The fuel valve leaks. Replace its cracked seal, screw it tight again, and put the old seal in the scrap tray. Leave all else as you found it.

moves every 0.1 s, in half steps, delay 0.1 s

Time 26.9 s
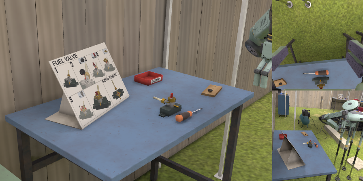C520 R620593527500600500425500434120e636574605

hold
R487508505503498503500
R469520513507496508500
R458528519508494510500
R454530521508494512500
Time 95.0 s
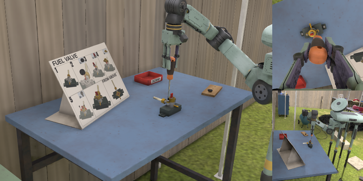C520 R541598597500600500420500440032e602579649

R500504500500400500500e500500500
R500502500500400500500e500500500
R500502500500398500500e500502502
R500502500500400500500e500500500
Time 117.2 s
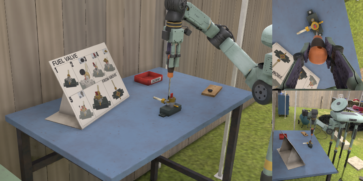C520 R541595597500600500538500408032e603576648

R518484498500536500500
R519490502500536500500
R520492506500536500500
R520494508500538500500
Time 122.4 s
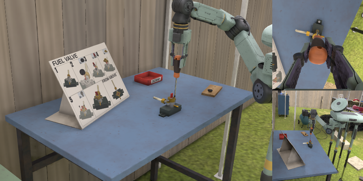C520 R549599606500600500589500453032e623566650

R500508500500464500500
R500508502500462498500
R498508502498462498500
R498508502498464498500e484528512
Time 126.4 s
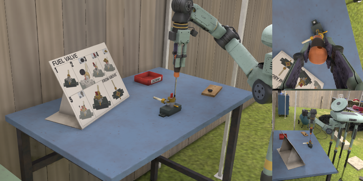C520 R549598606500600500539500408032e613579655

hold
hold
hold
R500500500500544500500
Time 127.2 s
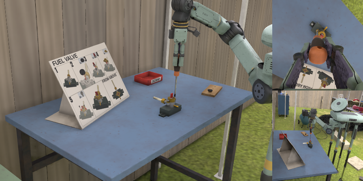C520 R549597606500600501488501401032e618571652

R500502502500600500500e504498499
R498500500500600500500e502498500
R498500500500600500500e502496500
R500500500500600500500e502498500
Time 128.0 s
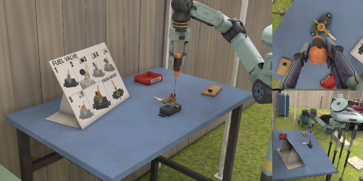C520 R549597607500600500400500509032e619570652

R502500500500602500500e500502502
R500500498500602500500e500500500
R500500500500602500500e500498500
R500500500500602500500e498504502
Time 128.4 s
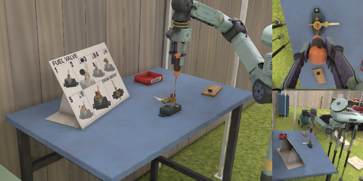C520 R549597607500600500436500576032e620569651

R500500500500600500500e497506503
R500500500500600500500e503496497
R500498500500602500500e504496499
R500498500500602500500e498502500
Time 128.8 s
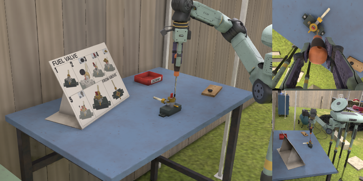C520 R549597607500600500507500600032e620569652

R500500500500600500500e500500500
R500502498500602500500e502500500
R502500498500594500500e495506503
R502500500500568500500e497506503
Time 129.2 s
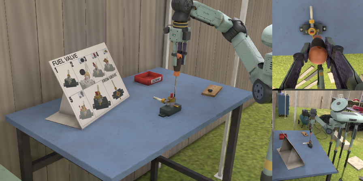C520 R549597607500600500575500566032e620569651

R500502500500540500500
R500504500
R500506500500504500500
R500506500
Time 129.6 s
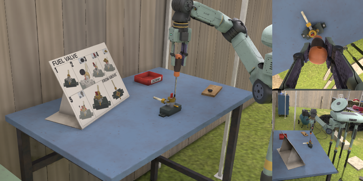C520 R549598606500600500593500537032e620569652

R500504500500498500500
R500504500500488500500
R500504500500472500500
R500504500500442500500
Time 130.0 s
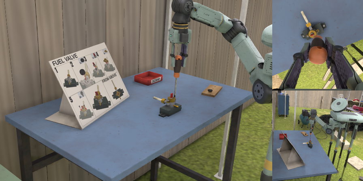C520 R549599606500600500592500540032e620570652

R500504500500414500500e476534513
R498502502498400500500
R498502502498398500500e481528508
R498502500500396500500e489518504
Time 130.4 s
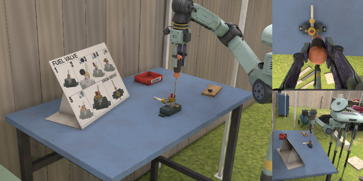C520 R549599607500600500556500583032e615577654

R500502500500396500500e487518505
R500502500500398500500e491514504
R500502500498398500500e498508502
R500502500500398500500e500502500
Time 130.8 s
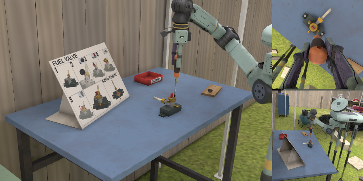C520 R549599607500600500482500598032e613580655

R500502500500400500500e500500500
R500502500500398500500e502500502
R500502500500398500500e500500500
R498502500500398498500e500500500
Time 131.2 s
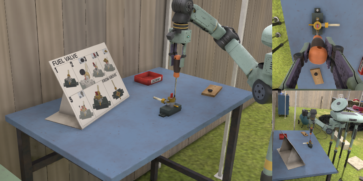C520 R549599607499600500419499559032e613580655

R498502500500402498500e500500500
R500502500500398500500e498502500
R500502498500398500500e500502502
R500502500500400500500e500500500
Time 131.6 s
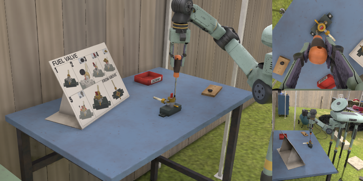C520 R549598607500600500401500485032e612580655

R500502500500398500500e500500500
R500502500500400500500e500500500
R500502498500402500500e500500500
R500502498500402500500e500500500
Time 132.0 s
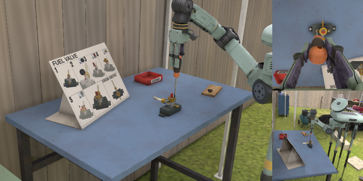C520 R549598607500600500440500420032e612580655

R500502500500398500500e500500500
R500502500500398500500e500502500
R500502500500404500500e500500500
R500502500500426500500e502500502
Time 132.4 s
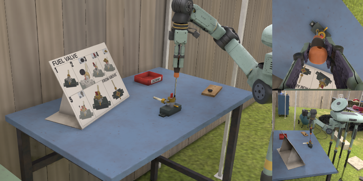C520 R549598606500600500511500401032e612580655

R500502500500456500500e502498500
R500500500500482500500
R500498500500502500500
R500496500500510500500
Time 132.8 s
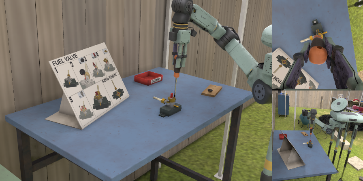C520 R549598606500600500547500412032e613580655

R500492500
R500492500500504500500
R500494500
R500496500500500500500
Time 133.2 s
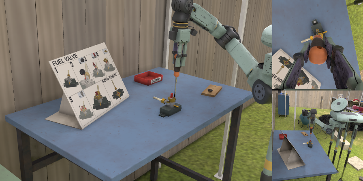C520 R549597606500600500543500410032e613578654

hold
hold
hold
R500500500500544500500
R500500500500586500500e532458489
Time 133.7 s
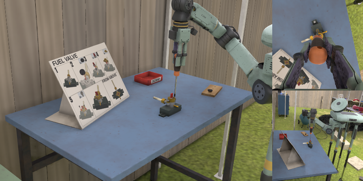C520 R549597606500600500543500410032e613578654

R500498500500600500500
R500498500498602500500e527466490
R500500500498602500500e514486497
R500500502500604500500e504498499
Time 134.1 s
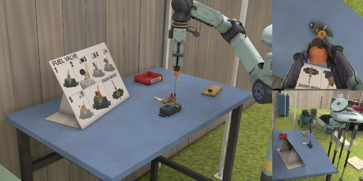C520 R549597606500600500475500403032e619570652

R500500502500600500500e496506501
R500498500500600500500e502498500
R500500500500602500500e503494497
R500500500500600500500e500500500
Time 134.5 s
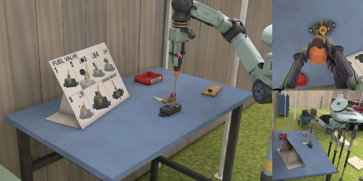C520 R549597607500600500414500449032e620569652

R500500500500602500500e497506503
R500500500500604500500e498502502
R500500500500604500500e502498500
R500500500500600500500e504498499
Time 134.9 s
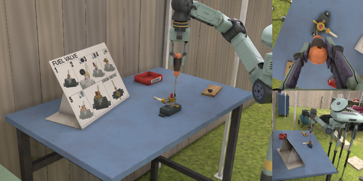C520 R549597607500600500403500524032e620570652

R500500500500602500500e504498499
R500500500500602500500e502498500
R500500500500600500500e498504502
R500500500500602500500e497506503
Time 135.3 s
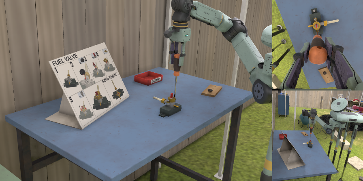C520 R549597607500600500447500585032e620569651

R500498500500602500500e500502502
R500498500500604500500e502500500
R502500500500602500500e502498500
R500500500500600500500e504496499
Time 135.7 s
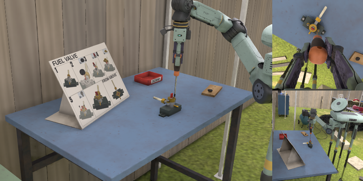C520 R549597607500600500522500597032e620569652

R500500500500602500500e502498500
R500500500500598500500e495506503
R500500500500568500500e497506503
R500502500500536500500
